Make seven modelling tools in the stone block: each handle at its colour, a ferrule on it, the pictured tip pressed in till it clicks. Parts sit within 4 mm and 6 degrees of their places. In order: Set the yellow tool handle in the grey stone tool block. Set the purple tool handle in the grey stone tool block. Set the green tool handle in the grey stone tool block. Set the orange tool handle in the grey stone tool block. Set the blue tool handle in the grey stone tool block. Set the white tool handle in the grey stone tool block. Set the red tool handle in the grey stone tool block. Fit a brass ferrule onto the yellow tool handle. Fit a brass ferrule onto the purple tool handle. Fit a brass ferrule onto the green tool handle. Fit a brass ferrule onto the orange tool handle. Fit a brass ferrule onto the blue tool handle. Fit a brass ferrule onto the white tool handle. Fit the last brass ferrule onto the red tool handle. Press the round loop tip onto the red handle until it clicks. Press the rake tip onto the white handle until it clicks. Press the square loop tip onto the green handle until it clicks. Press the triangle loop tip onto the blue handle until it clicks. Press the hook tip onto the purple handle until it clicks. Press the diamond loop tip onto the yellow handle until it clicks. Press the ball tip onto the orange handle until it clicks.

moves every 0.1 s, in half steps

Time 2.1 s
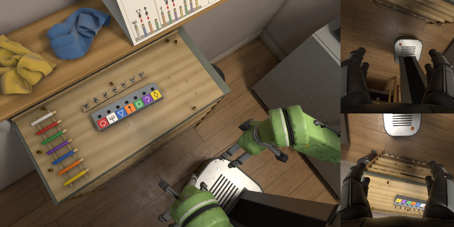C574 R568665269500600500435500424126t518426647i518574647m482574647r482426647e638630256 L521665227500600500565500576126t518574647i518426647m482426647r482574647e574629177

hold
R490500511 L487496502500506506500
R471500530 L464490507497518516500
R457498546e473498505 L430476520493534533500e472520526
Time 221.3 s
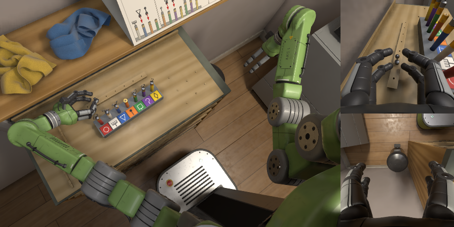C574 R615703366500600500418500443126t518426647i518574647m482574647r482426647e606658292 L438706315562550561570500428018t518517646i518483646m482483646r482516646e466662239

Re499500502 L519516517e509514510
L516510514
L509506505
hold
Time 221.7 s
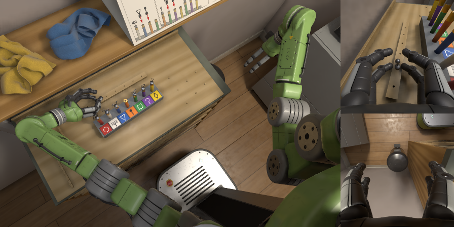C574 R615703367500600500418500443126t518426647i518574647m482574647r482426647e606658292 L441709318562550561570500428018t518517646i518483646m482483646r482516646e467664241

hold
hold
Lt500496500i500504500m500504500r500496500
hold
Lt500496500i500504500m500505500r500495500
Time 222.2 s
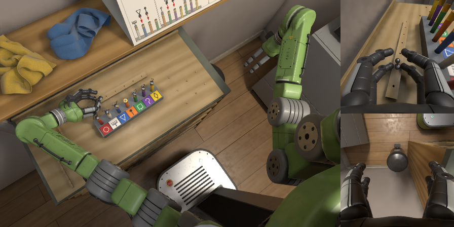C574 R615703367500600500418500443126t518426647i518574647m482574647r482426647e606658292 L441709318562550561570500428013t518514646i518485646m482486646r482515647e467664241

Lt500496500i500505500m500505500r500501500
Lt500496500m500505500r500500499
Lt500496500i500505500m500499500
Lt500496500i500505500m500499499
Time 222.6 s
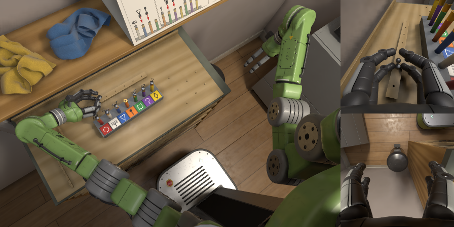C574 R615703367500600500418500443126t518426647i518574647m482574647r482426647e606658292 L441709318562550561570500428003t518509646i518490646m482488647r482516647e467664241

Lt500496500i500505500
Li500502500m500501500
Lt500498498i500504497m500507498r500495498
Lt500495497i500509495m500512496r500490497
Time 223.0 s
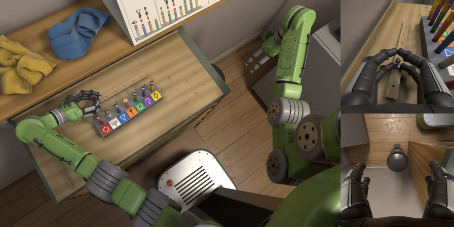C574 R615703367500600500418500443126t518426647i518574647m482574647r482426647e606658292 L441709318562550561570500428000t518507646i518493647m482488647r482515646e467664241

Lt500493496i500512494m500514494r500487495
hold
hold
L503486499
L503474499
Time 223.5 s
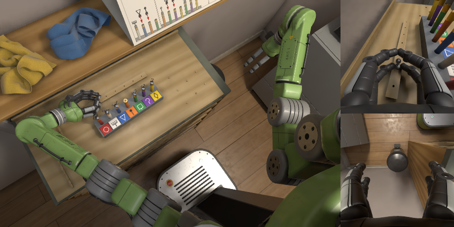C574 R615703367500600500418500443126t518426647i518574647m482574647r482426647e606658292 L441708318562550561570500428000t518506645i518495645m482489646r482514646e468664240

L505460498
L509450499503500497500
L518430502504500493500
L528410505508500490500
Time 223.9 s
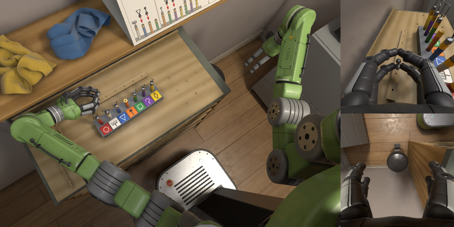C574 R615703366500600500418500443126t518426647i518574647m482574647r482426647e606658292 L443697318563548562570500429000t518506645i518495645m482490646r482514646e470662240

L545400505510500489500
L561402500513498487500e542504483
L579422485510498491500e558522471
L590446472506500496500
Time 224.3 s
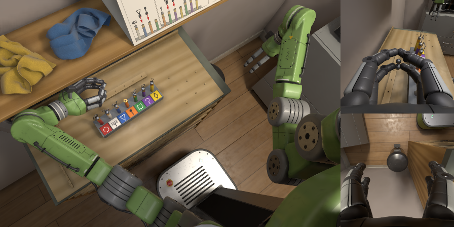C574 R615703367500600500418500443126t518426647i518574647m482574647r482426647e606658292 L455678318564539566572500430000t518506645i518495645m482490646r482514646e479663235

L589474467499502502500
L580496470490504509500
L562512481486506510500
L540520488488506511500
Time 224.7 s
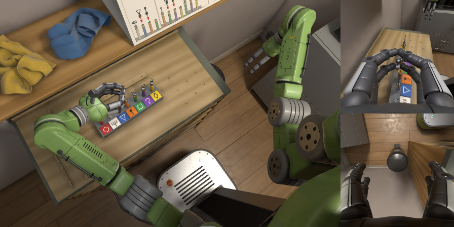C574 R615703366500600500418500443126t518426647i518574647m482574647r482426647e606658292 L471676312562546563571501430000t518506645i518495645m482490646r482514646e492667229

L519516494492504506500
hold
hold
L501500498
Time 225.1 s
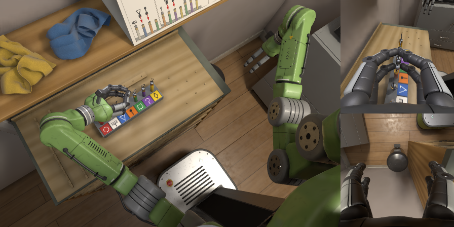C574 R615703367500600500418500443126t518426647i518574647m482574647r482426647e606658292 L473678312562550561570500429000t518506645i518495645m482490646r482514646e494667229

L503502499
L502514501
L499526502
L497520501
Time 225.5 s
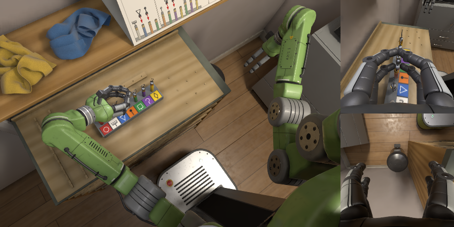C574 R615703367500600500418500443126t518426647i518574647m482574647r482426647e606658292 L473681312562550560570500428000t518506645i518495645m482490646r482514646e494668229

L500506500
hold
hold
L499500496
L499504496
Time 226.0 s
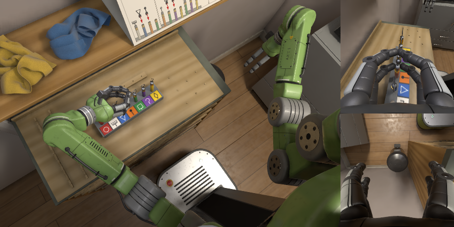C574 R615703367500600500418500443126t518426647i518574647m482574647r482426647e606658292 L473682312562550560570500429000t518506645i518495645m482490646r482514646e494669229

L499506497
L501506498
L501506498
L501506498
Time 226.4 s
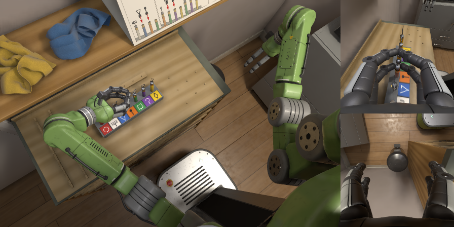C574 R615703367500600500418500443126t518426647i518574647m482574647r482426647e606658292 L473684312562550561570500429000t518506645i518495645m482490646r482514646e494669229

L501504498
hold
hold
L501508498t500489495i500516492m500518492r500483493
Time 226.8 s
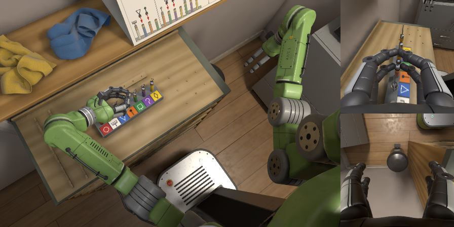C574 R615703367500600500418500443126t518426647i518574647m482574647r482426647e606658292 L473684312562550561570500429000t518506645i518495645m482490646r482514646e494669229

L501512498t500488494i500518491m500520491r500481492
L501514498i500518490m500520490r500481491
L501516498
L501516498
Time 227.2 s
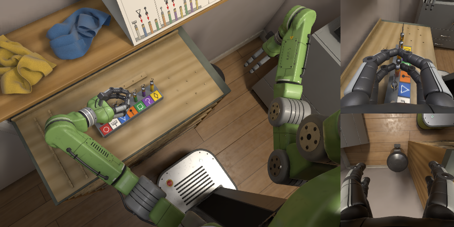C574 R615703366500600500418500443126t518426647i518574647m482574647r482426647e606658292 L473686312562550561570500429000t518506645i518495645m482490645r482514645e494670229

L501514498m500519491
hold
hold
L501504498r500481492
L501498498
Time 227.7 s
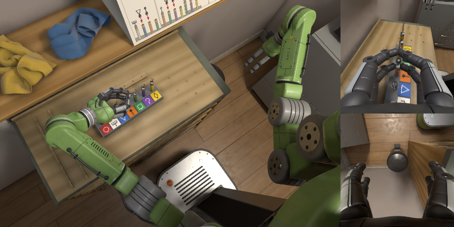C574 R615703366500600500418500443126t518426647i518574647m482574647r482426647e606658292 L473686312562550561570500429000t518506645i518495645m482490645r482513645e494670229

hold
hold
hold
Li500517491
Lt500494496i500511494m500513494r500486494
